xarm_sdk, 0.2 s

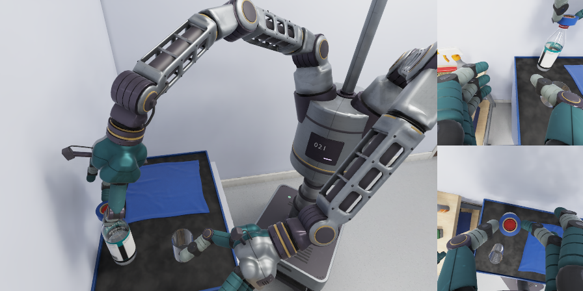R 1003 -415 262, 30 -22 -93, -55 -83 2, 56, tips 0 -44 232, 37 124 232, 0 40 234, -37 125 232. L 1000 -128 161, 64 -64 -43, -70 -71 0, 110, tips 0 71 232, 37 -68 235, 0 -68 235, -37 -68 235. Camera 1224 85 834, -67 -42 -61, -55 84 2
right.set_servo_cartesian([1003.2, -414.9, 262.2, 179.0, -22.0, -33.0])
right.set_gripper_position(238)
right.move_thumb(0.0, -44.3, 231.6)
right.move_index(36.8, 124.1, 231.9)
right.move_middle(0.0, 40.5, 234.4)
right.move_ring(-36.8, 124.5, 232.2)
left.set_servo_cartesian([1000.0, -127.8, 161.4, 180.0, -64.5, -44.8])
left.set_gripper_position(464)
left.move_thumb(0.0, 70.8, 231.6)
left.move_index(36.8, -67.7, 234.8)
left.move_middle(0.0, -67.7, 234.5)
left.move_ring(-36.8, -67.7, 234.6)

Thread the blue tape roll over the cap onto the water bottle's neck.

right.set_servo_cartesian([1002.8, -414.6, 256.8, 179.0, -22.0, -33.0])
right.set_gripper_position(176)
right.move_thumb(0.0, -37.4, 230.7)
right.move_index(36.9, 123.8, 232.0)
right.move_middle(0.0, 30.9, 232.2)
right.move_ring(-36.9, 124.2, 232.4)
left.set_gripper_position(468)
left.move_thumb(0.0, 70.9, 231.5)
left.move_index(36.9, -68.0, 234.8)
left.move_middle(0.0, -67.4, 234.5)
left.move_ring(-36.9, -68.0, 234.6)
